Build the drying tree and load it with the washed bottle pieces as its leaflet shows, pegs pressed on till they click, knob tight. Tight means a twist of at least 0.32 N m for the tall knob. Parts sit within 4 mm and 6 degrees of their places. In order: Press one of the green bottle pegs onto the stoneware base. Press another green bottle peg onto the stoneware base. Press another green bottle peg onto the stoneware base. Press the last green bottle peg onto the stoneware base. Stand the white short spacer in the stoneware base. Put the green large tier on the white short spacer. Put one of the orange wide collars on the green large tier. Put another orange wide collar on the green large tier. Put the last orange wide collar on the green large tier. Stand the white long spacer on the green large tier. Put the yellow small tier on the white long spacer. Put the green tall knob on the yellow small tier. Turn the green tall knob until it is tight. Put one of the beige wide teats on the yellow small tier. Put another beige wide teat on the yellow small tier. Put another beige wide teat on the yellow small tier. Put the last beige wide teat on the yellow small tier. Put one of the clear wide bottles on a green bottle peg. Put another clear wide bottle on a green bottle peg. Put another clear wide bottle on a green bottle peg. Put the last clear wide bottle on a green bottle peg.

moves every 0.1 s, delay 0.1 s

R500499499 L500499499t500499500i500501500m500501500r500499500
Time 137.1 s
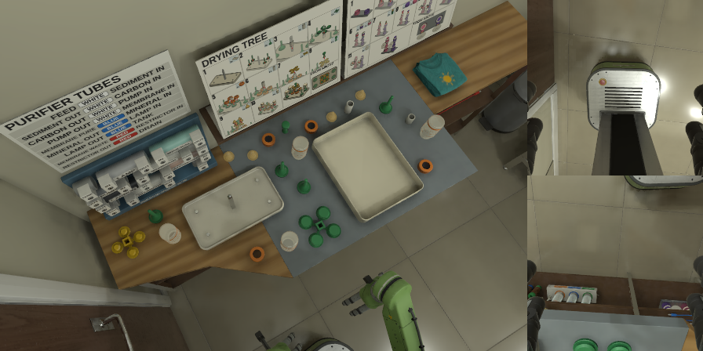C571 R576816258500600500418500443126t518426647i518574647m482574647r482426647e600780189 L504816213500600500582500557126t518574647i518426647m482426647r482574647e518778141

R507499505503499497500t500506500i500494500m500494500r500506500 L492499501501498504500t500494500i500506500m500506500r500494500
R518499514507497491500t500512500i500489500m500489500r500511500e500500500 L480499503502495510500t500488500i500512500m500512500r500488500e500500500
R530496525512496485500t500511500i500489500m500489500r500511500e500500501 L466496507504492516500t500489500i500511500m500511500r500489500e500501501
R539492533516495480500t500509499i500490499m500490499r500510499 L455492509506489521500t500491500i500511500m500511500r500489500
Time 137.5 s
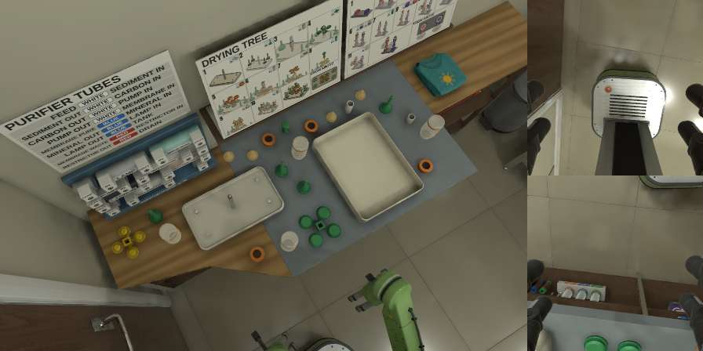C571 R581816262508600506420510441113t518436647i518565647m482565647r482435647e600780189 L499816214491600501579506561113t518564647i518436647m482436647r482564647e517778142

R543484539519495477500t500506500i500489500m500489500r500511500 L446487511509487526500t500494500i500511500m500511500r500489500
R541475544522495475500t500505500i500489500m500489500r500511500 L442482513511486529500t500495500i500511500m500511500r500489500
R536466547524494473500t500505500i500488500m500488500r500512500 L441477513513486529500t500495500i500511500m500511500r500489500
R531460547525494473500t500507500i500489500m500489500r500511500 L441471512515487529500t500493500i500511500m500511500r500489500
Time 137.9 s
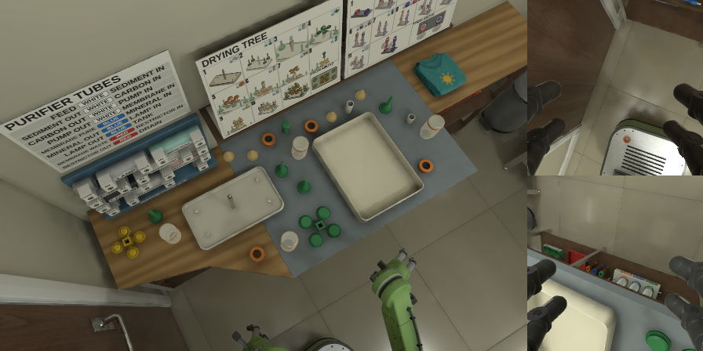C571 R599808279537587533434549444092t518444647i518552647m482552647r482448647e599782191 L476810220456590508561523576091t518556647i518449647m482449647r482551647e517780143

R526454547525493474500t500508500i500489500m500489500r500511500 L444464512517488530500t500492500i500511500m500511500r500489500
R522449546525492474500t500508500i500488500m500488500r500512500 L449457514519489530500t500492500i500511500m500511500r500488500
R513446546526490473500t500509500i500488500m500488500r500512500 L454453515520491529500t500491500i500512500m500512500r500488500
R502446547526488472500t500509500i500488500m500488500r500512500 L456452514521494529500t500491500i500512500m500512500r500488500
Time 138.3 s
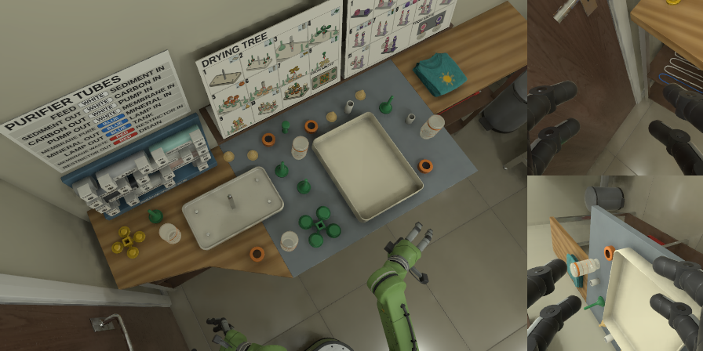C571 R610789300558553561464584461068t518454647i518537647m482537647r482463647e598785194 L452795226424562517538522590068t518546647i518462647m482462647r482537647e516784146

R487448545526485473500t500509500i500488500m500488500r500512500 L459450513522496530500t500491500i500512500m500512500r500488500
R474451539525483474500t500511500i500495500m500495500r500506500 L462447512523499531500t500489500i500506500m500506500r500494500
R460455534523480475500t500512500i500495500m500495500r500506500 L467445514523503531500t500488500i500506500m500506500r500495500
R449461530520479477500t500512500i500497500m500497500r500503500 L473445517522507530500t500488500
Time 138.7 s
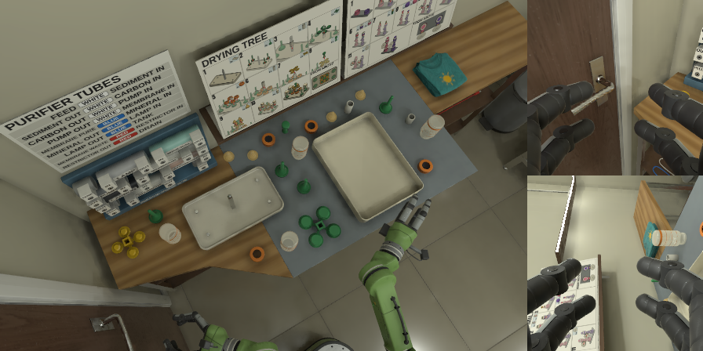C571 R603767319554507584504599490043t518467647i518526647m482526647r482474647e596788198 L435773233405520525527506596043t518533647i518474647m482474647r482526647e515788147

R441469524517477479500t500504499i500490498m500490498r500509498 L481451522520512527500t500492498i500514496m500514496r500486496
R436475518514475480500t500512496i500478492m500478492r500522492 L490460526517517524500t500498500i500501500m500501500r500499500
R432483513511474481500t500503499i500496499m500496499r500503499 L499473530512522519500t500499500
R429490510508474482500t500500501i500508502m500508502r500492502 L505484532508526514500
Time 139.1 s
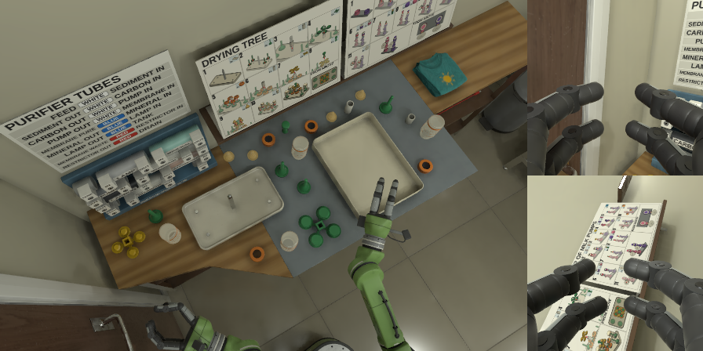C571 R578754329523476594531594516015t518480645i518511643m482511643r482489643e594790201 L428753243412479542544494590027t518524646i518481646m482481646r482519646e512790149

R428496505505473482500 L509495534503528509500
R429499500503473482500i500507502m500507502 L512504534499529504500i500499500m500499500
R438499496502476484500 L513508529497526499500
R449499493501480487500 L512509520496521496500
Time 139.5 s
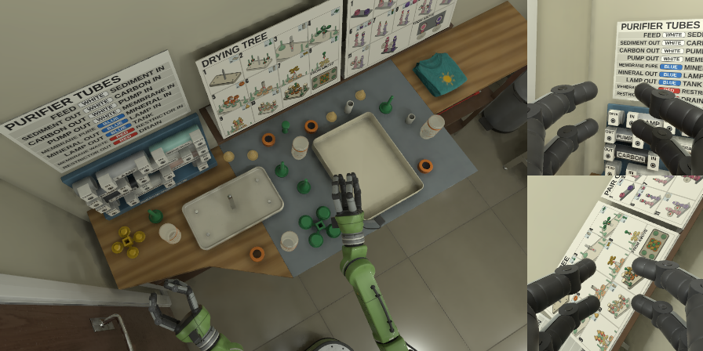C571 R548753332482469594544583535029t518477646i518522646m482522646r482478646e592790205 L432752259435470570574496567030t518523647i518477647m482477647r482523647e510791149

R457499491500483488500 L510508514495517495500
R461499490500485489500 L509508511494515495500
R465500489499486489500 L508508508494513494500
R470502489499487489500 L507510504493510492500
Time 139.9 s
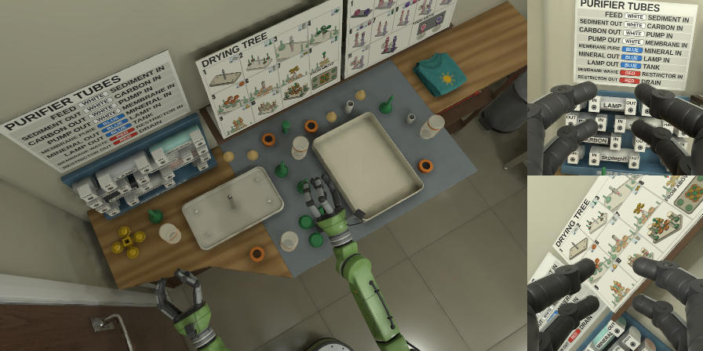C571 R530753328458474587548575546030t518477646i518523647m482523647r482477646e591782206 L437756265451479585587495549030t518523647i518477647m482477647r482523647e509776147

R473503489498487489500e500479500 L507511503493509492500e498469498
R474504489498487489500 L507512503492509492500e498488500
R472506488498486488500e499492503 L505515502491509491500e497497500
R470508482498484485500e498497504 L504518498488508489500e497497499
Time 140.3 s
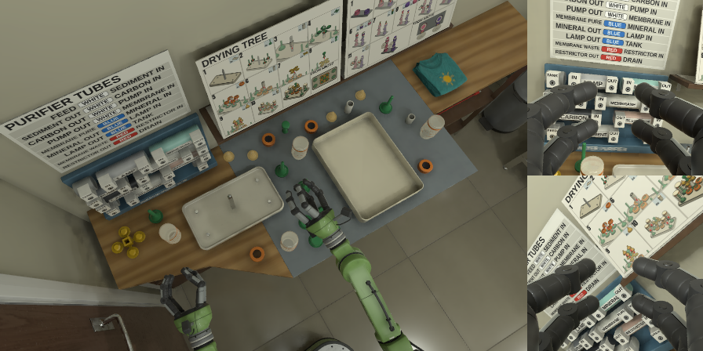C571 R518754324440484578550568553030t518477646i518523647m482523647r482477646e591773206 L440761267461493592592489538030t518523647i518477647m482477647r482523647e509763146

R469514477498483481500e499501502 L504522495484507489500e497498499
R470517473498481477500 L503524490481506488500e496497500
R471522467498478472500e498492505 L501530482477504487500e496498500
R476529462498476467500 L498534472472500487500e496498500
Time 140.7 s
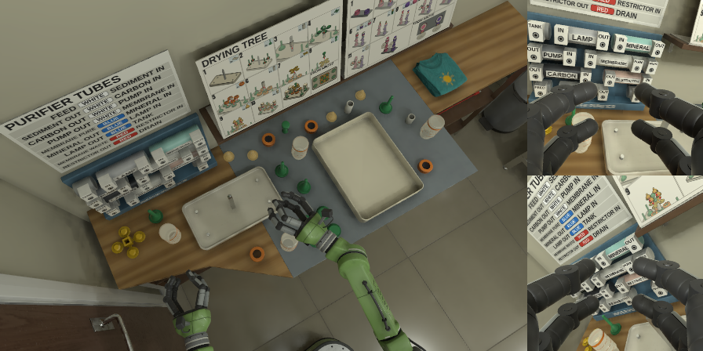C571 R505761314421505562554555564030t518477646i518523647m482523647r482477646e590771208 L441771265471520594593483532030t518523647i518477647m482477647r482523647e508762146

R487536460498477464500e496491507 L494535460469496487500e497500500
R500537461500478463500 L489528453469492489500e496500501
R516537465500480462500 L486522450471489492500e495504503
R525530471501483464500e496489505 L486512453475488495500e494502505
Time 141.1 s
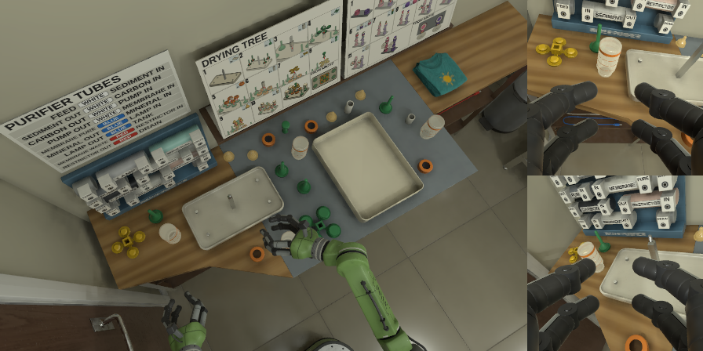C571 R501778298420547537553529580030t518477646i518523647m482523647r482477646e588767210 L438786248472560575587484546030t518523647i518477647m482477647r482523647e507762145

R528523479501487470500e496497505 L489507460480490497500
R527515487502490476500e496501506 L492502466484491498500
R528509491502491479500e496497506 L493500468486491499500
R525505493501493482500e497496505 L495500471488492499500
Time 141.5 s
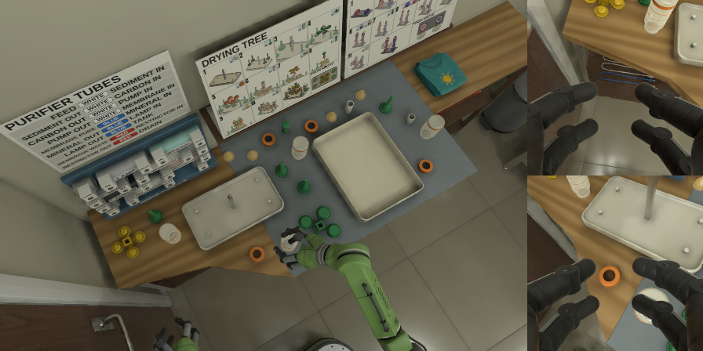C571 R514788290441577526545505589030t518477646i518523647m482523647r482477646e587765211 L432790229464580549578497563030t518523647i518477647m482477647r482523647e506761145

R516502496500496489500e497497504 L498499483
R506501497500498495500
hold
R499499499
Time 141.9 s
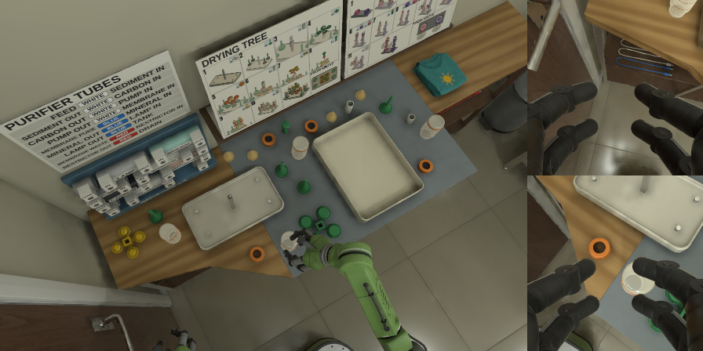C571 R519789289449582524543500590030t518477646i518523647m482523647r482477646e587765212 L431790225463582543576500566030t518523647i518477647m482477647r482523647e506760145

hold
hold
R501498498 L502499499
hold
L502499499
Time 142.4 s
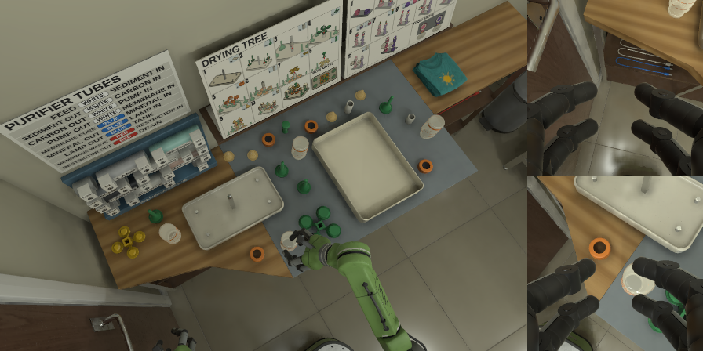C571 R518789289449582524542500591030t518477646i518523647m482523647r482477646e586764212 L432790225463583543576500565030t518523647i518477647m482477647r482523647e506760145

hold
L501499499
hold
B503498499
B510494498
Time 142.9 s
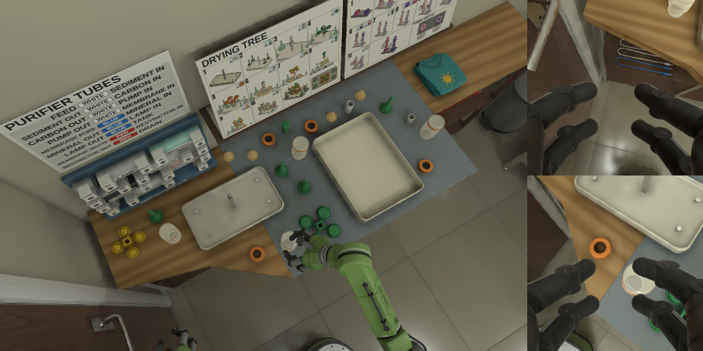C571 R518789289449582524542500591030t518477646i518523647m482523647r482477646e586764212 L432790225463583543576500565030t518523647i518477647m482477647r482523647e506760145

B519488495
B527483493
B536477491
B543473489
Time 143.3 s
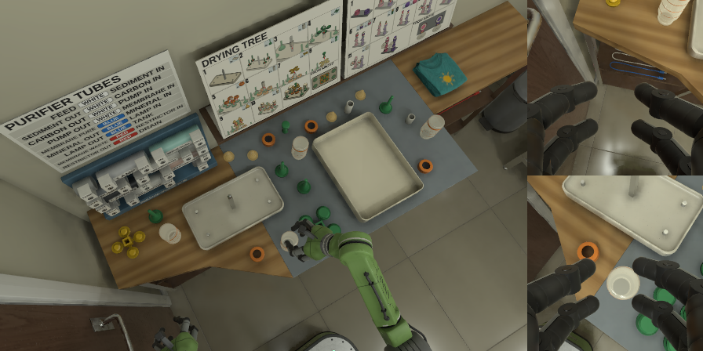C571 R520788299449582525544500590030t518477646i518523647m482523647r482477646e587764220 L433789236464582544577499564030t518523647i518477647m482477647r482523647e506760153

B549469487
B552467486
B555464486
B556464486
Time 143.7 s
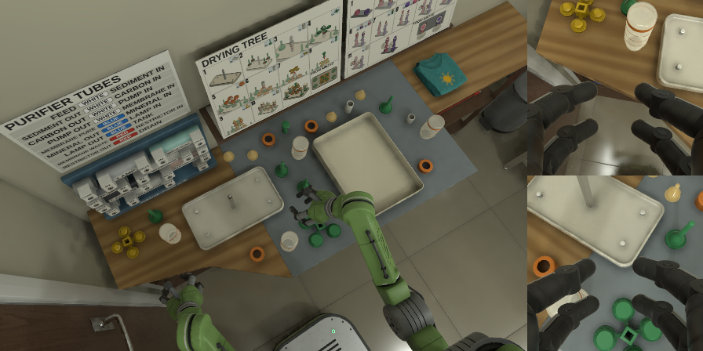C571 R525789326450583527547500588030t518477646i518523647m482523647r482477646e588764242 L435790266466583545579500561030t518523647i518477647m482477647r482523647e505760179

B557464485
B555465485
B551467487
B546471488
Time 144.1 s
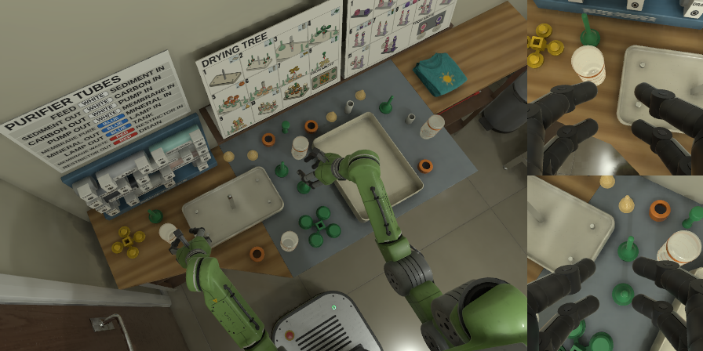C571 R532789355451582529551500586030t518477646i518523647m482523647r482477646e592764268 L440790299467583546582500558030t518523647i518477647m482477647r482523647e506760209

B540475490
B533479491
B524485494
B516490496
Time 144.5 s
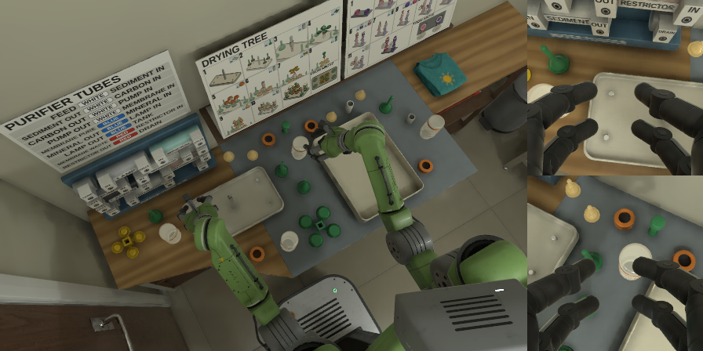C571 R537789375452582530553500585030t518477646i518523647m482523647r482477646e595764287 L444790322469583547583500556030t518523647i518477647m482477647r482523647e507760230

hold
hold
hold
hold
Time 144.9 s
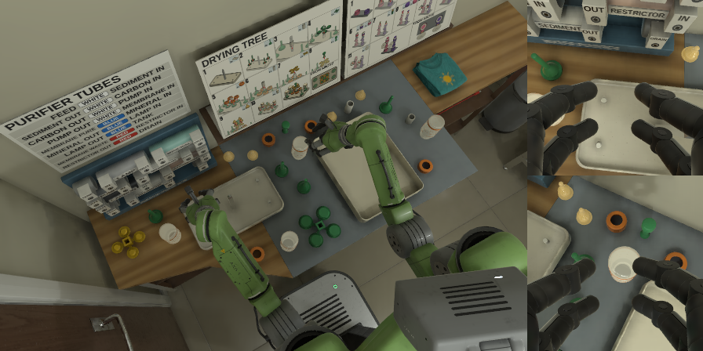C571 R538789378452582530553500585030t518477646i518523647m482523647r482477646e596764292 L444790325469583547583500555030t518523647i518477647m482477647r482523647e508760235

hold
hold
hold
hold
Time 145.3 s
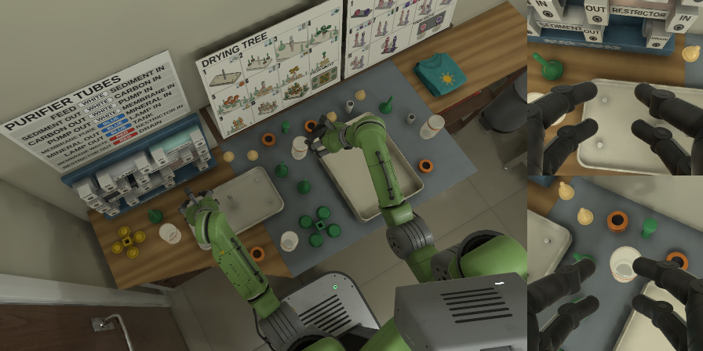C571 R538789378452582530553500585030t518477646i518523647m482523647r482477646e596764292 L444790325469583547583500555030t518523647i518477647m482477647r482523647e507760236

hold
hold
hold
R500502499 L500502499
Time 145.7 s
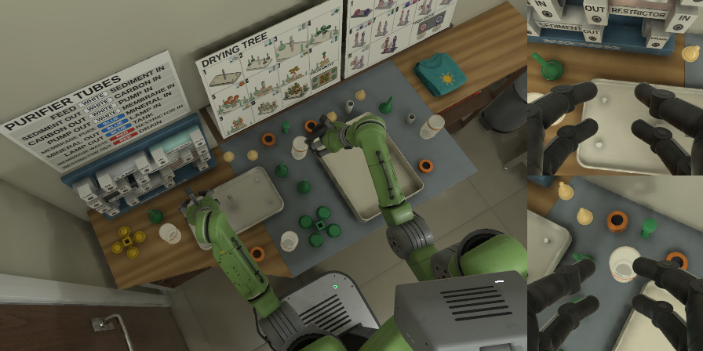C571 R538788378452582530553500585030t518477646i518523647m482523647r482477646e596764292 L444790324469582547583500555030t518523647i518477647m482477647r482523647e508760236

R500508500e499508501 L500508500e499508501
R501517500e500517501 L501517500e500517501
R501524499e500523500 L501524499e500523500
R501526499e500524500 L501526499e500524500
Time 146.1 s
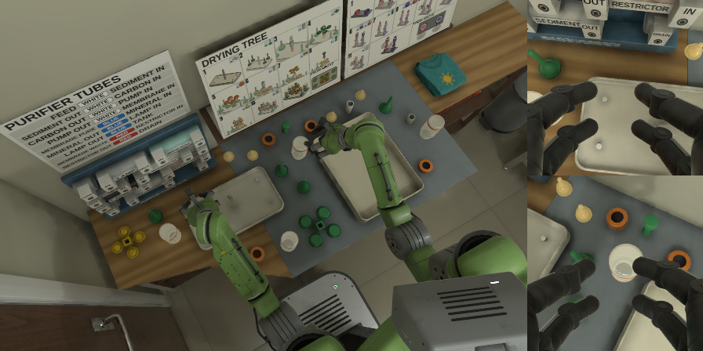C571 R538794378452582530553500585030t518477646i518523647m482523647r482477646e596768292 L444795325469583547583500555030t518523647i518477647m482477647r482523647e508763236

R500525499e500524500 L501524499e500524500
R501523499e500524501 L501523499e500524501
R501520499e499522501 L500520499e499523501
R501515499e499520502 L500515499e499520502
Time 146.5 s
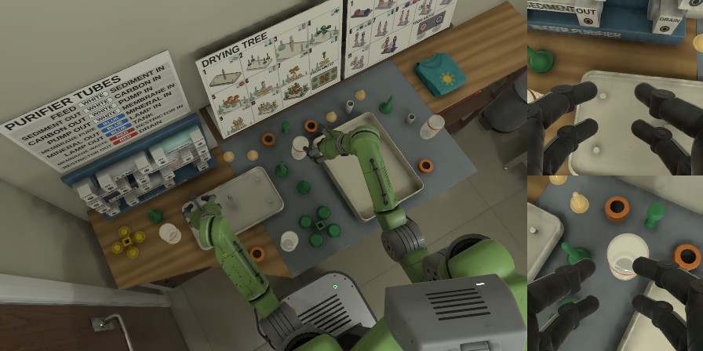C571 R538804378452582530553500585030t518477646i518523647m482523647r482477646e596778292 L444805325469583547583500555030t518523647i518477647m482477647r482523647e508773236

R500507499 L500507499
hold
hold
hold
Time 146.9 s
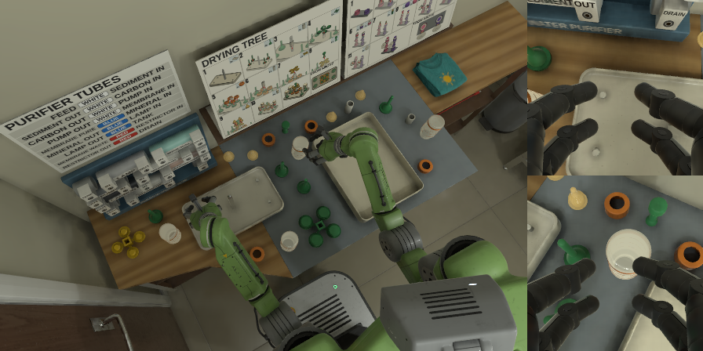C571 R538807378452582530553500585030t518477646i518523647m482523647r482477646e596783292 L444808325469582547583500555030t518523647i518477647m482477647r482523647e508778236

hold
R499502495500497500500 L490500500500498500500e494503506
R497504489500493500500 L477500501500496501500
R495505484500490500500 L463500502500493501500
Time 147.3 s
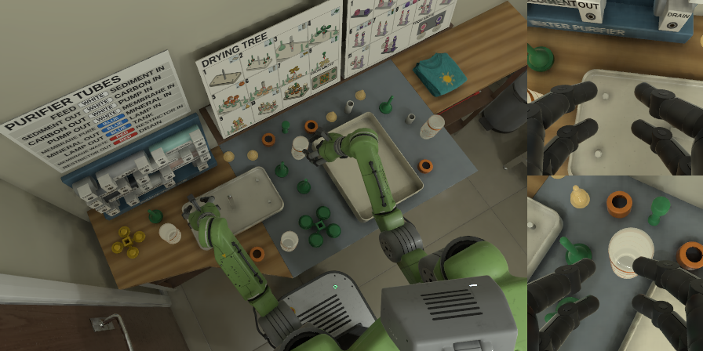C571 R538808377451582529551500586030t518477646i518523647m482523647r482477646e596783292 L441808325468582547582500557030t518523647i518477647m482477647r482523647e507779236

R494505481500488500500 L454498502500491500500
R494508476500485500500 L447500502500490500500
R493509472500483501500 L443501503501490501500
R493509472500482501500 L443501503501490501500
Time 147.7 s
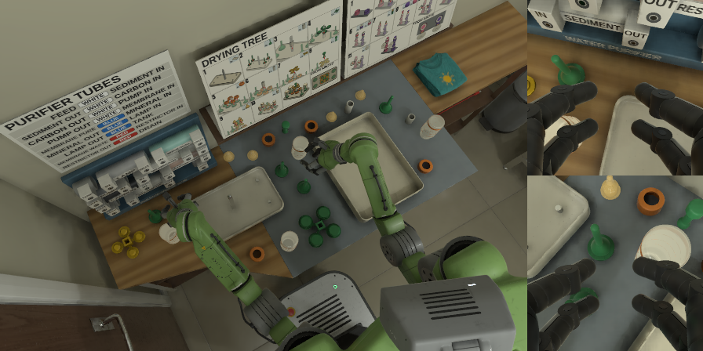C571 R535810368447582520534499594030t518477646i518523647m482523647r482477646e597785289 L421809326463583542575500566030t518523647i518477647m482477647r482523647e497777244

R492508473500483500500 L444500503501490501500
R493507477499485500500 L451504502500491502500
R495506481499487500500 L462511502500493502500
R498505485499490500500 L477516500501495501500
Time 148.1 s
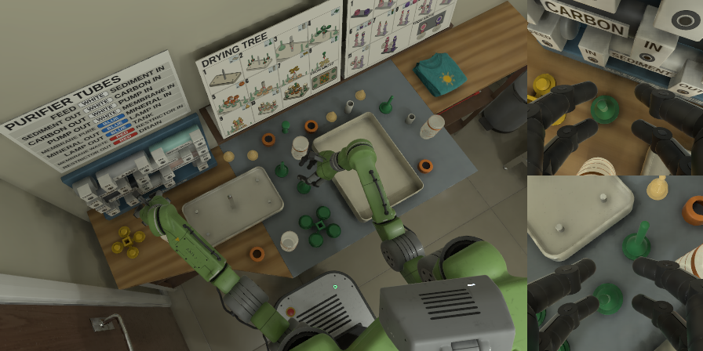C571 R531814358444582507513500599030t518477646i518523647m482523647r482477646e597786286 L400810328457583537566500575030t518523647i518477647m482477647r482523647e484772253

R499503488500493501500 L490516499
R500501493500496501500 L499511498
hold
L501499499500500501500
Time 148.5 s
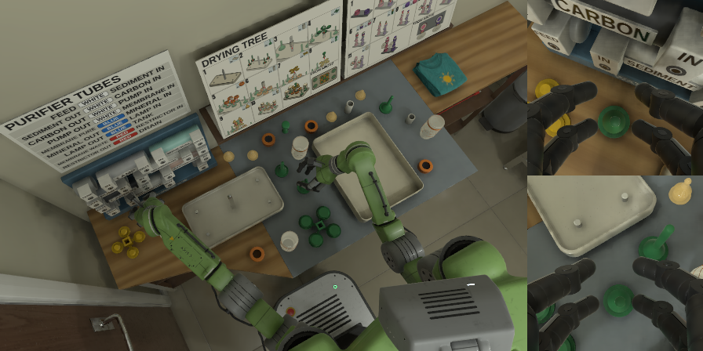C571 R530815354443582503504500600030t518477646i518523647m482523647r482477646e598786285 L395816328456582537564500577030t518523647i518477647m482477647r482523647e480773254

hold
hold
hold
hold
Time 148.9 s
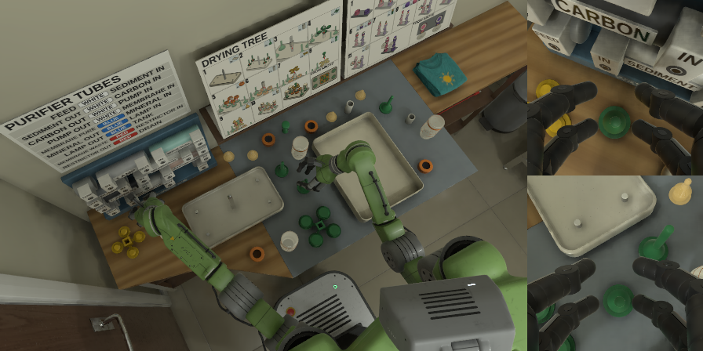C571 R530815354443582502504500600030t518477646i518523647m482523647r482477646e598786285 L395816328456582536564500577030t518523647i518477647m482477647r482523647e480773254

R502500499
hold
hold
hold
R501511502 L500511501
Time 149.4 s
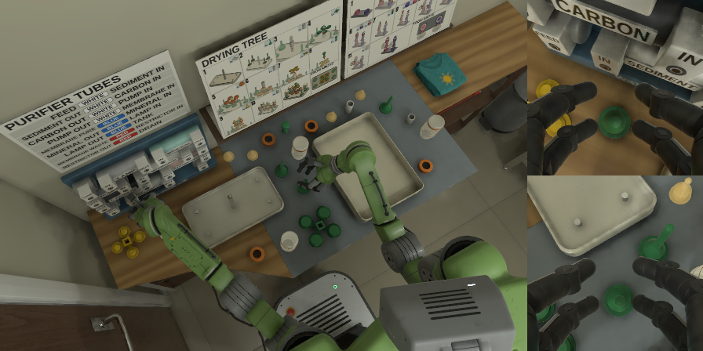C571 R531815354443582502504500600030t518477646i518523647m482523647r482477646e598786285 L395816328456582536564500577030t518523647i518477647m482477647r482523647e480773254

R501524505 L498523502
R502536504 L498534502
R502539501500500500500 L498537501
R502534499 L500534499
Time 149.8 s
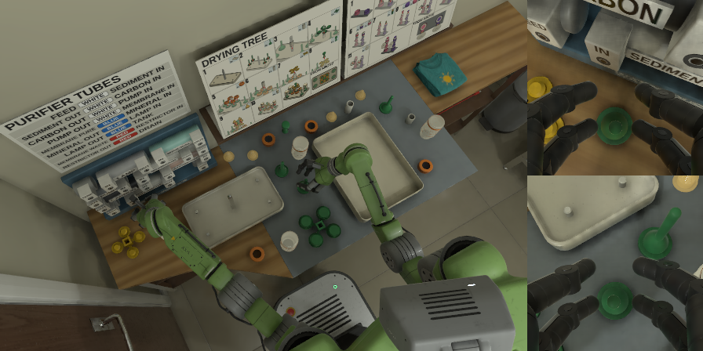C571 R531826355443582502503500600030t518477646i518523647m482523647r482477646e598789286 L394826329456582536564500577030t518523647i518477647m482477647r482523647e480776255

R502524498 L501523499
R502512499 L501511499
R501504499
hold
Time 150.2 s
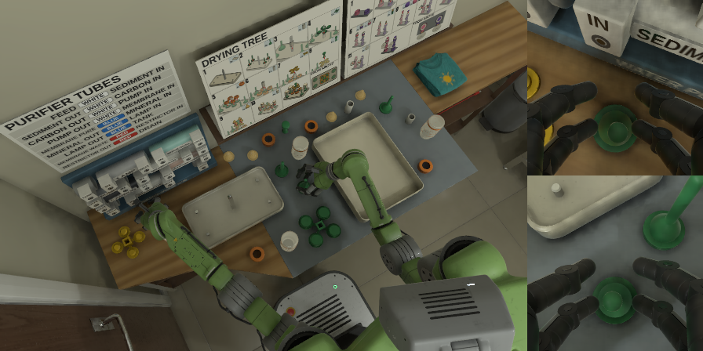C571 R531835355443582502503500600030t518477646i518523647m482523647r482477646e599793284 L394835329456582536564500577030t518523647i518477647m482477647r482523647e480779255

hold
Rt500502500i500497500m500497500r500502500 L502499500t500497500i500503500m500503500r500497500
Rt500508500i500492500m500492500r500508500 Lt500492500i500509500m500509500r500491500
Rt500507500i500495500m500495500r500506500 Lt500496500i500503499m500503499r500497499
Rt500508498i500488496m500488496r500511497 Lt500492497i500513495m500513495r500487495
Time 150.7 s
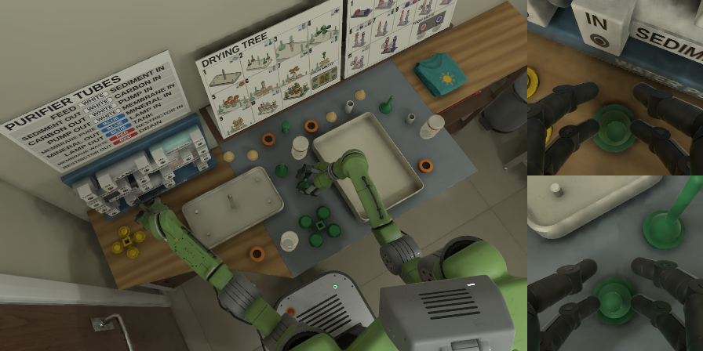C571 R531835355443582502504500600024t518480646i518520647m482520647r482480646e599793284 L394835329456582536564500577024t518520647i518480647m482480647r482520647e480780255

Rt500501500i500498500m500498500r500501500 Lt500498500i500503500m500503500r500497500
R500500500t500503501i500497501m500497501r500503501 Lt500497501i500502501m500502501r500498501
Ri500499502 Li500500502m500495502r500505502
Rt500504499i500494498m500494498r500506498 Lt500498499i500503499m500503499r500496499
